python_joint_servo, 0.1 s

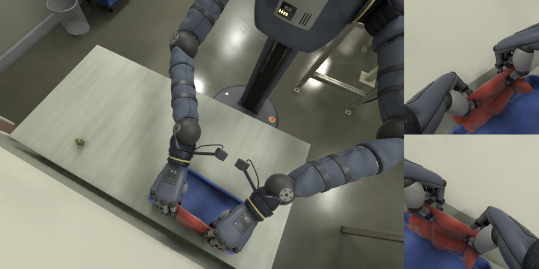R joints 59 8 -55 60 8 -33 52, 789 10 970, 51 27 -82, 82 11 55, 0, tips 17 33 124, 17 50 125, 6 45 62, -10 43 56, -22 42 51. L joints 76 30 -90 68 -164 21 -99, 783 113 968, 49 -29 -82, -83 14 -54, 0, tips 18 -36 125, 16 -52 126, 7 -45 63, -10 -43 56, -22 -42 51. Torso joints 707. Camera 756 48 1536, -33 -16 -93, -54 84 5
right.servo_j([1.025, 0.135, -0.952, 1.040, 0.138, -0.577, 0.916])
right.gripper.move(0.000)
right.move_thumb(0.017, 0.033, 0.124)
right.move_index(0.017, 0.050, 0.125)
right.move_middle(0.006, 0.045, 0.062)
right.move_ring(-0.010, 0.043, 0.056)
right.move_little(-0.022, 0.042, 0.051)
left.servo_j([1.321, 0.526, -1.572, 1.192, -2.863, 0.358, -1.736])
left.gripper.move(0.000)
left.move_thumb(0.018, -0.036, 0.125)
left.move_index(0.016, -0.052, 0.126)
left.move_middle(0.007, -0.045, 0.063)
left.move_ring(-0.010, -0.043, 0.056)
left.move_little(-0.022, -0.042, 0.051)
torso.move(0.707)

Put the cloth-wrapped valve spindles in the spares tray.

right.servo_j([1.022, 0.136, -0.951, 1.043, 0.137, -0.574, 0.917])
right.move_thumb(0.019, 0.066, 0.109)
right.move_index(0.024, 0.016, 0.104)
right.move_middle(0.006, 0.044, 0.063)
right.move_ring(-0.011, 0.043, 0.056)
right.move_little(-0.021, 0.041, 0.052)
left.servo_j([1.314, 0.526, -1.566, 1.194, -2.873, 0.358, -1.734])
left.move_thumb(0.020, -0.070, 0.108)
left.move_index(0.023, -0.019, 0.107)
left.move_middle(0.007, -0.044, 0.063)
left.move_ring(-0.010, -0.042, 0.056)
left.move_little(-0.021, -0.041, 0.051)
